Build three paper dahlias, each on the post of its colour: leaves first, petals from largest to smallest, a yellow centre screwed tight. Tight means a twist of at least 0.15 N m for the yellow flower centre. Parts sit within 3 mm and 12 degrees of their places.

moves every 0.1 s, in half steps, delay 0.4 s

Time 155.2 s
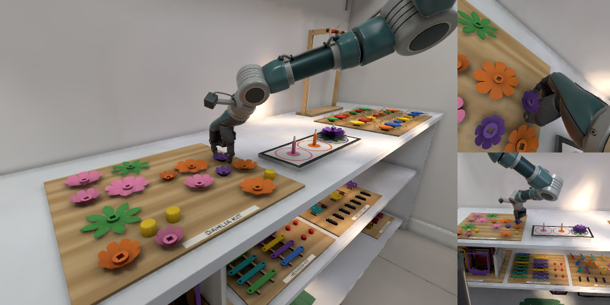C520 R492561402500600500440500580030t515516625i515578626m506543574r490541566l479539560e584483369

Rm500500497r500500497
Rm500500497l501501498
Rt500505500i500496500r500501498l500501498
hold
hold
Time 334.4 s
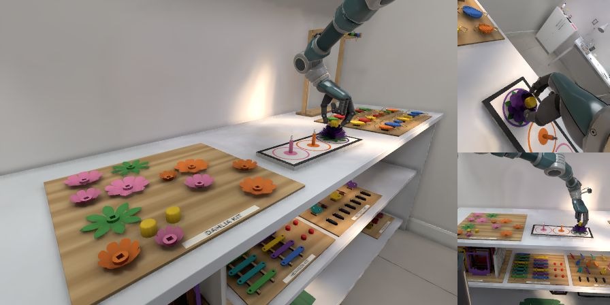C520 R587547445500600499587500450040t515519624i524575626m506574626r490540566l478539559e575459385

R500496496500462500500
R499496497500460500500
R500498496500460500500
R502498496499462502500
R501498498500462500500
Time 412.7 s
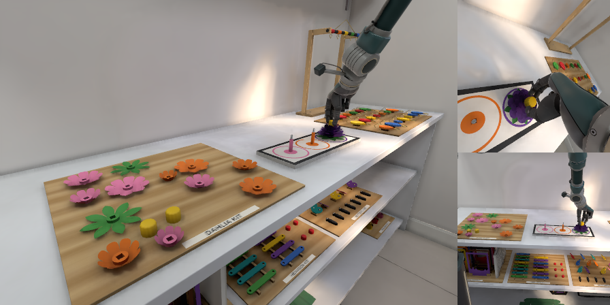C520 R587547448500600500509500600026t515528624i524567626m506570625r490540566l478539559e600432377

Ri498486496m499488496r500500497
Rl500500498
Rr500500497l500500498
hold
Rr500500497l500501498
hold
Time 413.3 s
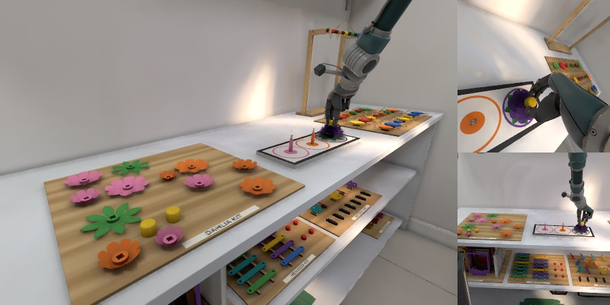C520 R587548448500600500509500600024t515528624i524565626m506569625r491540561l479540556e600432377

R501494494r499501498l500501498
R501494494500500500500
hold
Rr500501499l500501499
hold
Rt502522492i498488496m500489496r500501500
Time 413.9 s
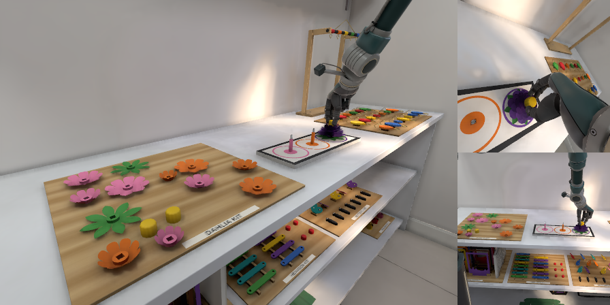C520 R587547448500600500509500600024t515528624i524565626m506569625r490540558l479541552e600432377

Rt501512496i499495498m500494498r500500502l500499501
Rt500500499i499502499m500499500r500499506l501498506
Rt500496500i499505500m500501501l501498507
Rt500495501
Rr500500502l500499503
Rt500498500r500500502
Rr500500502l500500501
Rt500501500r500500502
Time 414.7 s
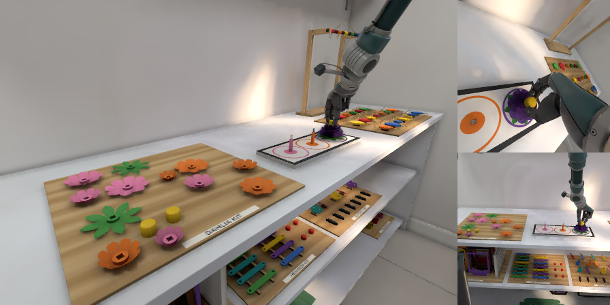C520 R587547448500600500509500600028t515526624i523568625m506569625r490540562l479539557e600431377

R502496496
Rr500500501
R500494496
hold
hold
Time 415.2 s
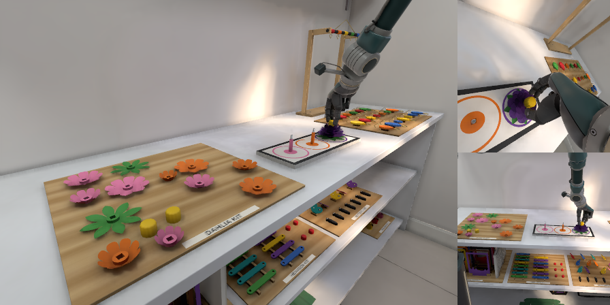C520 R587547448500600500509500600032t515523624i523570626m506570626r490540565l479539559e600432377

hold
hold
hold
R499500497
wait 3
Rt500503500i500499500m500498500
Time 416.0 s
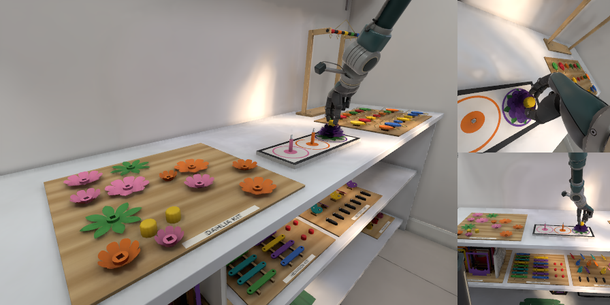C520 R587546448500600500509500600031t515524625i523570626m506570626r490540566l479539560e600431377

R501500498t501509498i500496499m500495498r500500499l500500499
Rt500503499i500498499m500498499r500500501l501500500
Rt500499500i500498500m500499500l500500501
Rr500500501l500500501
R502498496t500503500m500499500r500500499l500500499
Rt500500501m500500501r500500499l500500499
Rt500499500m500501500
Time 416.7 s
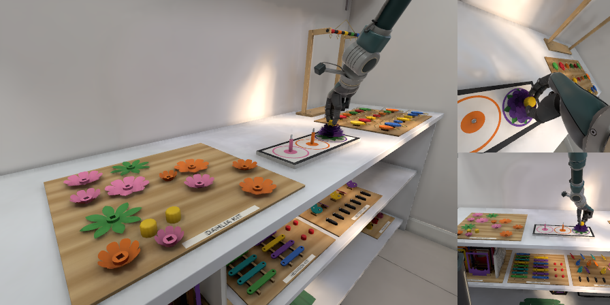C520 R587547448500600500509500600025t515527624i523567625m506567625r490540566l479539560e600431377

R499500497t500499500m500501500
hold
hold
R502500496
hold
R500500496
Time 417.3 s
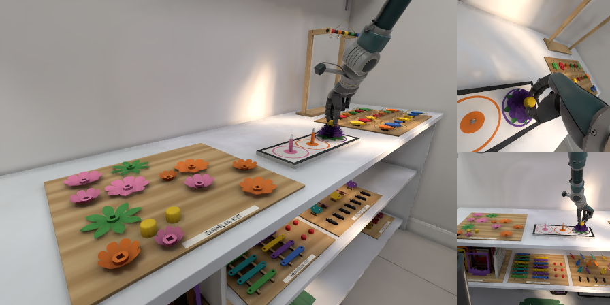C520 R587547448500600500509500600026t515527624i523567625m506567625r490540566l479539559e600432377

R500500496
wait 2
Rt500505500i500495500m500495500
hold
Rt500505500i500495500
Rt500505498i500498499m500499499
Rt501514496i499494498m500495498r500500498l500500499
Rt502522492i499490496m499491496r500500497l501500497
Rt503524492i498489497m499490496
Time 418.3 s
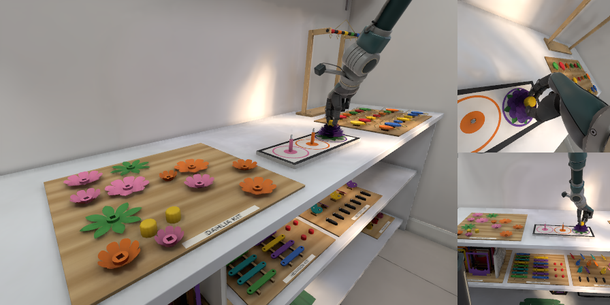C520 R587547448500600500509500600021t515528625i524564626m506564626r490540566l479539559e600432377

Rt503524492r500500497
Ri498489497r500500497l500500498
Rl500500498
Rr500500497l500500498
Rt504523492l500501498
Rt503518494i499491497m500493497
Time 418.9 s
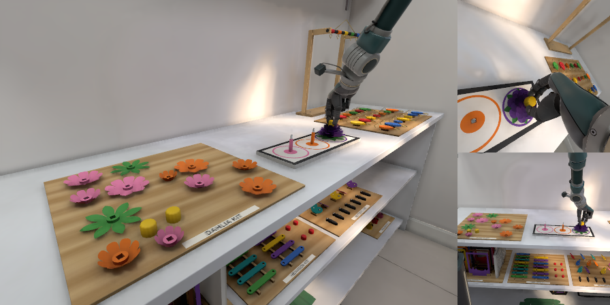C520 R587547448500600500509500600019t514530624i523564625m505563625r490540562l479539556e600432377

Rt501506498i499497499m500498499r500500501l500500501
Rt500499500i500501500m500501500
Rt500499500i500502500m500502500
Rt500498500i500502500m500502500
Ri500502500m500502500
hold
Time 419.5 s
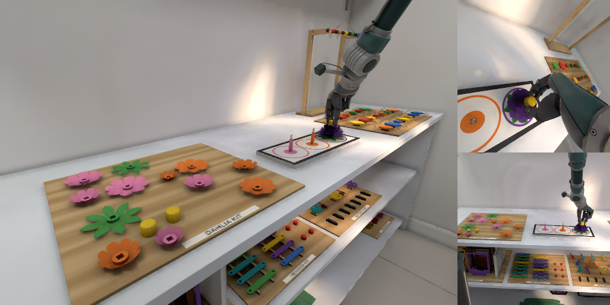C520 R587547448500600500509500600020t514529624i524564625m505564625r490540559l479540554e600432377

Rt500499500r500500501l500500501
hold
Rr500500501
Rm500499500
R500496496
hold
Rr500500502l500500501
Rm500501500l500500502
Rt501503500i500497500m501498500r500500504l500500504
Rt501505500i500495500m501496500
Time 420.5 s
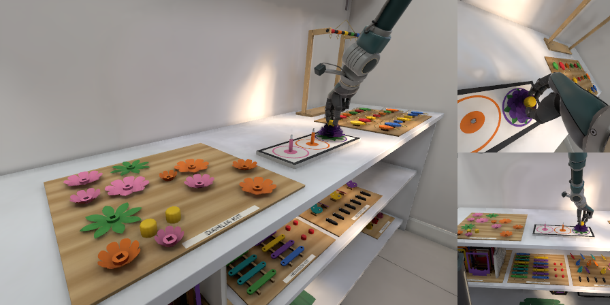C520 R587547448500600500509500600025t514526624i524567625m505566625r490540561l478539556e600432377

Rt501505500i500495500
Rt500501500i500499500m500499500
Rt501509497i499496498m500497498r500501499l501500499
R500500496t502518494i498492497m499493496r500500497l501500497
Rt502523492i498489496m499489495
Rt502521493r500500497
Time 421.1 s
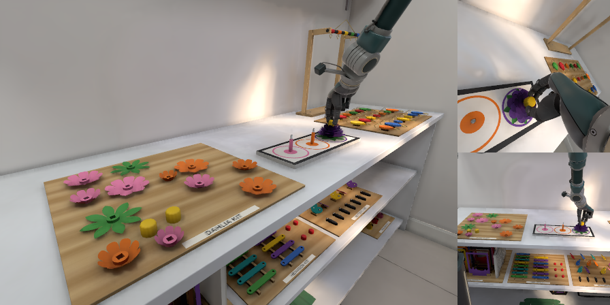C520 R587547448500600500509500600021t515528625i524564626m506565626r490540566l478539560e600431377

Ri498489497r500500497l500500498
Rm500491497l500500498
Rt503521493r500500497l500500498
Rr500500497l500501498
R501498498500502500500
R501498498500506500500r500501498l500501498
R501498498500512500500
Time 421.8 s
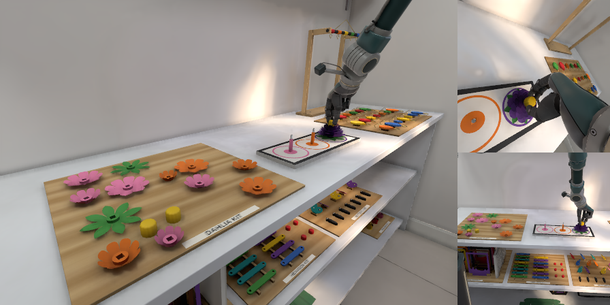C520 R587547448500600500509500600018t514530624i524563625m505563625r491540561l479540555e600432377

R500498496500516500500
R500500496501518498500r499501499l500501498
R500500496501518498500
R502498496500520500500t504518494i499491497m500492497r499501499
R502498496500520500500t504520493i498490497m500491496r500501499
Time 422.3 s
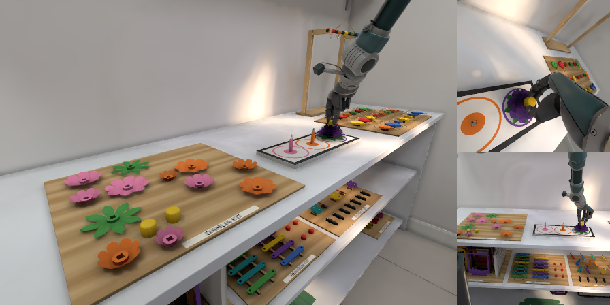C520 R587547448500600500515500599018t514530624i524563625m506563625r491541557l479541553e600432377

R500498496500518500500t505521493m500490496r500502499
R500498496500518500500
R500498496500520500500t506521493
R500498496500520500500
R500498496500518500500
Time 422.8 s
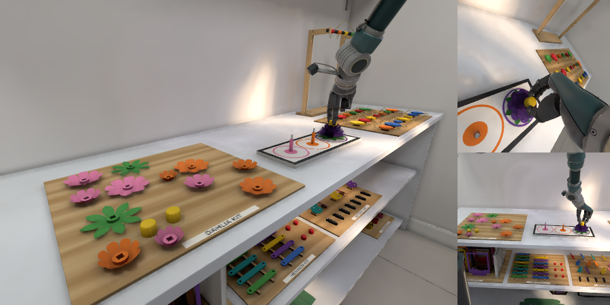C520 R587547448501600500530500595018t513531624i524562625m506564625r490542556l478542551e600433377

R499498497500518500500
R499498497500520500500
R499498497500520500500t508521493
R500500496500520500500
R500500496500518500500
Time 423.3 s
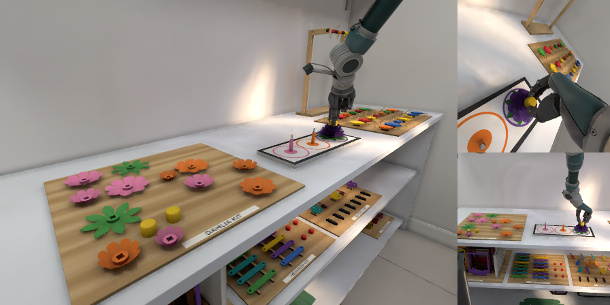C520 R587547448501600500547500588018t512531624i524562625m506564625r490543556l478542551e599435378

R500500496500518500500
R500500496500520500500
R499500497500520500500t509521493
R499498497500518500500
R499498497500514500500
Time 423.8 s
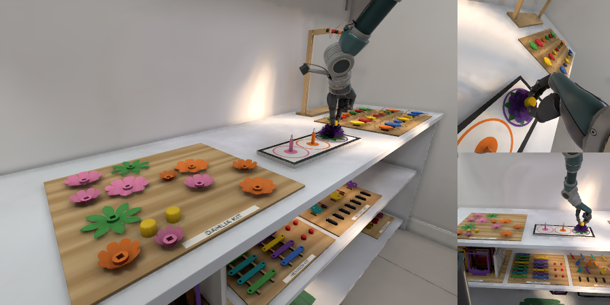C520 R587547448501600500561500579018t512531624i524562625m506564625r490543556l478542551e598437378

R499500497500510500500
R499498497500508500500
R499498497500506500500
R499500497500506500500
R499498497500506500500
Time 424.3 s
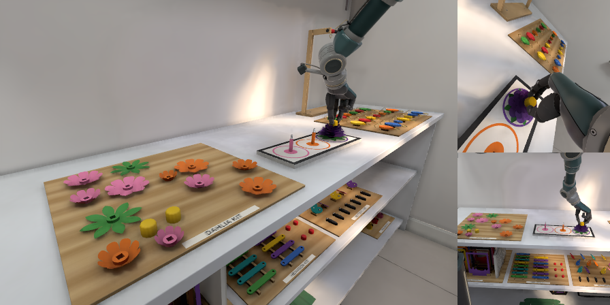C520 R587547448501600500573499569018t513531624i524562625m506564625r490543556l478542551e597439379

R500498496500508500500t510521492m499489495
R500500496500508500500
R499498497500508500500
R499498497500506500500
R499498497500506500500t507520493i498489496
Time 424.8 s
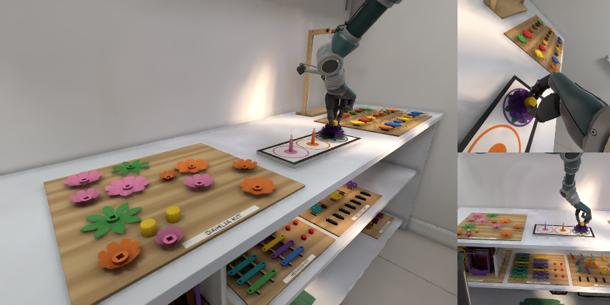C520 R587547448501600500576499565018t513531624i524562625m506564625r490543556l478542551e597440379

R499498497500508500500
R499498497500508500500
R500498496500506500500
R500498496500506500500
R499498497500508500500
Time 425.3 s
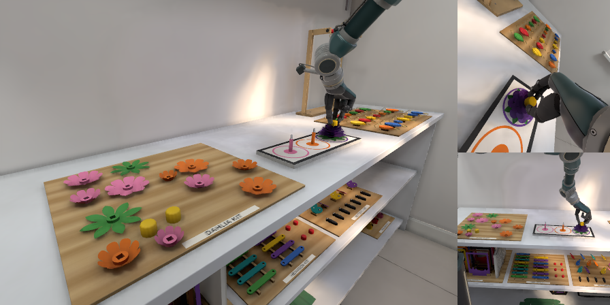C520 R587547448501600500579499561017t515531624i524562625m505564625r490543556l478542551e596441379

R499498497502508501500
R499498497502508501500
R502498496500508500500
R501498498500506500500t506520493
R499498497500506500500
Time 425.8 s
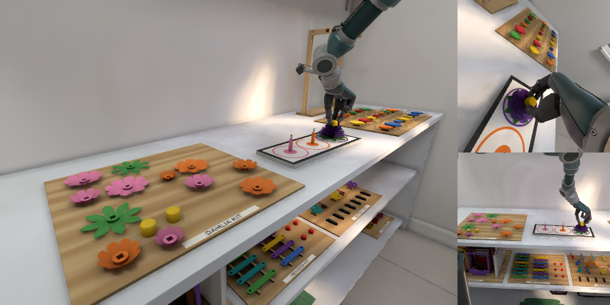C520 R587547448501600500583499555017t515531624i524562625m505564625r490543556l478542551e595442380

R500498496500508500500
R502500496500508500500
R501498498500508500500
R499498497500512500500
R499498497500516500500
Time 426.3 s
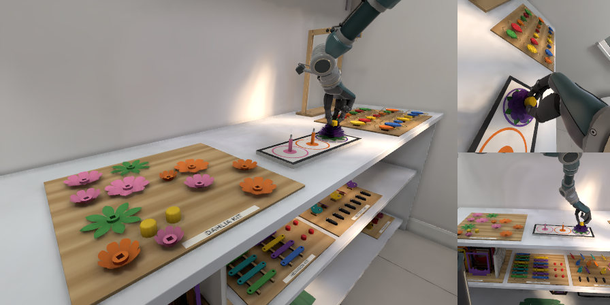C520 R587547448501600500586499551017t515531624i524562625m505564625r490543556l478542551e595443380

R500498496500514500500
R502498496500510500500e489506506
R500498496500508500500t503520493i498492497
R499498497500508500500
R502498496500508500500
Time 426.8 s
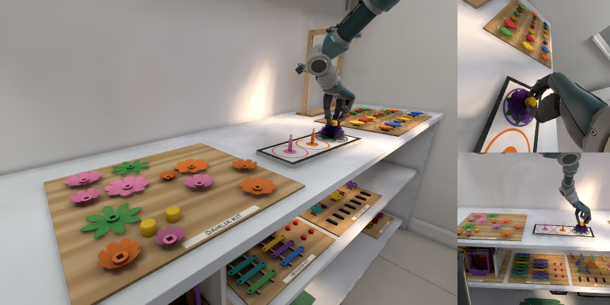C520 R587547448501600500591499542017t514531624i524562625m505564625r490543556l478542551e594445380

R502498496500508500500
R502498496500512500500
R501498498502516501500t502520494i499493498m501489496
R499498497502518501500
R499498497500518500500
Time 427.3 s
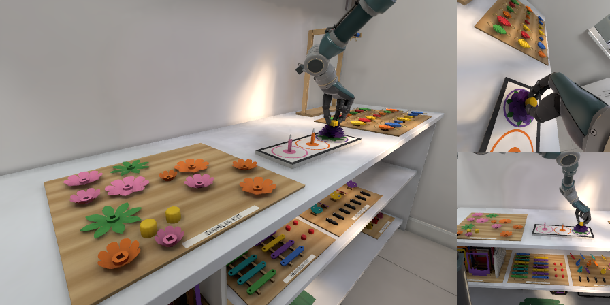C520 R587547448501600499593500536016t516531624i523561624m505564624r490543556l478542551e592446381

R499498497500514500500
R500498496500510500500
R502500496500508500500t505520493m499487495
R502500496500506500500
R502498496500506500500
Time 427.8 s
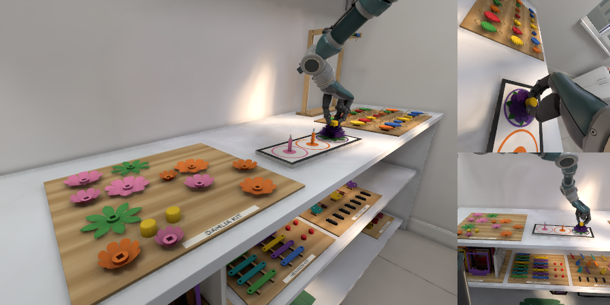C520 R587547448500600500597500523017t514531624i523560625m507565625r490543556l478542551e590448381

R502498496500506500500
R499498497500508500500
R499498497500508500500
R499500497502506501500
R499500497502506501500t507520493i499495498m499486494
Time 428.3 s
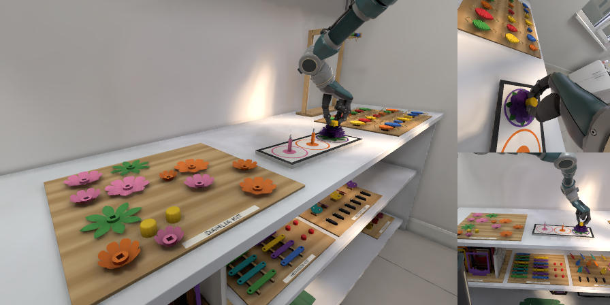C520 R587547448500600499599500516016t513531624i523560625m506565625r490543556l478542551e589450382

R500498496500508500500
R499498497500508500500
R499498497500508500500t502518494m500486494
R499498497500506500500
R500498496500506500500
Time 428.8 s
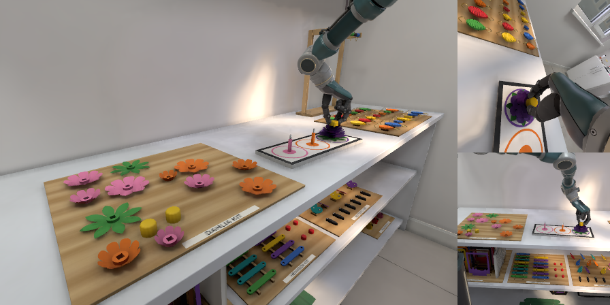C520 R587547448500600500599500510016t513532624i523559624m506566625r490543556l478542551e588451382

R500498496502506501500
R500498496502508501500t500517494i500497499m499485494
R500498496500508500500
R499498497500512500500
R500498496500516500500
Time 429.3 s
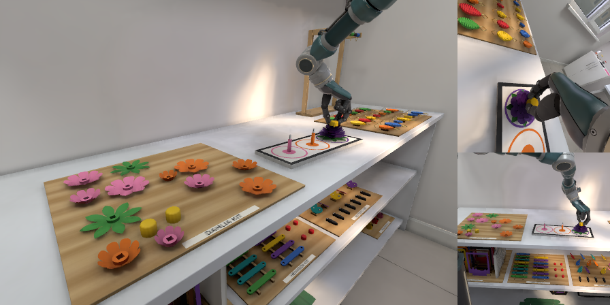C520 R587547448501600499600499504014t517533624i523558624m506565625r490543556l478542551e587452382

R500498496500514500500t497512496i500497499m500486495
R500498496500508500500t496509497i500498500m500487495
Rt497512496i500498500m500486495
Rt498514495i499498499m500485494
Rt498516494i499497499
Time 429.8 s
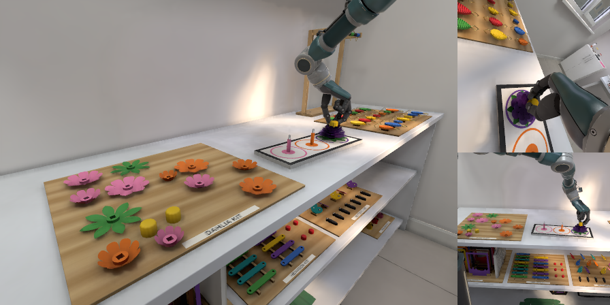C520 R587547448500600499600500495010t518535623i523556623m505565625r490543556l478542551e585454383

Rt498517494i499497499m500484493
Rt497517494
hold
Rt496515495i500499500m499485494
Rt497517494i500498499m499484493
hold
Rt498514495m499486494
Rt499505498i500500501m500495498
Rt500499500i500502501m500501500
Rt500499500i500503501
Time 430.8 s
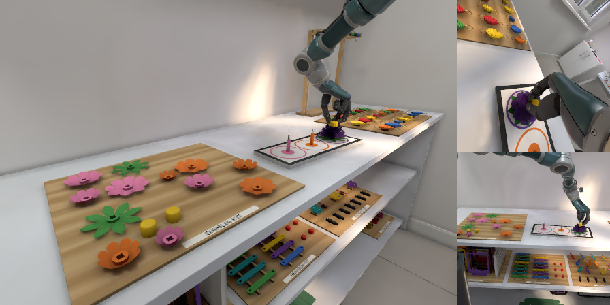C520 R587547448501600499600499492008t516535624i522551622m506565625r490543556l478542551e584454383

Rt500498500i500503500m500501500
Rt499498500i500504500m500502500
Rt499494500i500508501m500505500r500499501l500500501
Rt499488500i501514502m500509500r500498504l500499504
Rt499490500i501514502m500506500r500499503l500499503
Ri501510502m500502500r500498506l501498505
Rt500498501i501505501m500498500r500499504l500499503
Rm500498500r500500504l500500503
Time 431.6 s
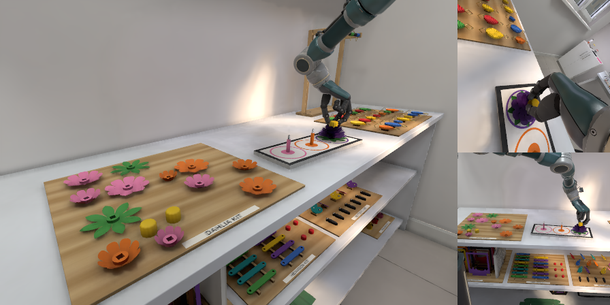C520 R587547448500600499600499492017t516531624i522557623m506568625r490543556l478542551e584454383

Rr500500503l500500502
Ri500501500
Rr500499502l501499502
hold
Rr500500501
